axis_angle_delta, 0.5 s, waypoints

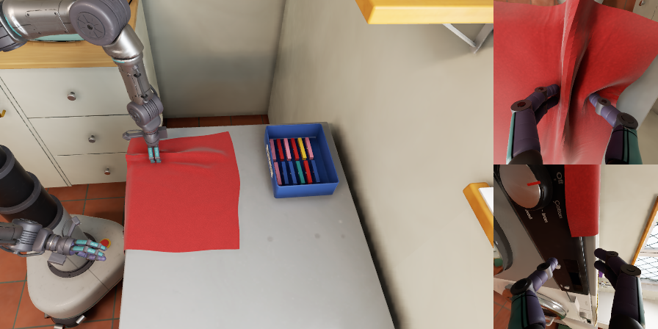R 378 32 -19, 84 48 -26, 22 13 97, 40, tips 0 -26 96, 8 25 97, -8 25 97. L 275 304 11, 0 0 -100, -72 69 0, 32, tips 0 20 96, 8 -23 96, -8 -24 96. Camera 786 -18 776, -32 48 -81, 78 62 6

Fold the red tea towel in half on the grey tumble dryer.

right position: 0.0 0.0 0.0; gripper: 4.0; thumb: 0.0 -0.1 0.0; index: 0.0 0.0 0.0; middle: 0.0 0.0 0.0
left position: -0.5 0.5 -0.2; rotation: -0.45 0.83 0.33 0.1; gripper: 8.1; thumb: 0.0 2.7 -0.1; index: 0.0 -2.4 0.0; middle: 0.0 -2.3 0.0
